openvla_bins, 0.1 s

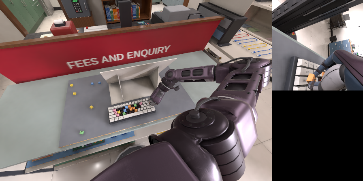R 93 73 619, -42 38 83, -36 76 -54, 4, tips 13 27 105, 14 50 106, 6 37 55, -8 34 50, -18 33 45. Base. Head -34 54. Camera 624, 0 -58 -81

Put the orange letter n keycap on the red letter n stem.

113 131 126 128 135 140 0 128 128 128 128 128 128 128 128 128 128 128 128 128 128 128 128 128 128 128 128
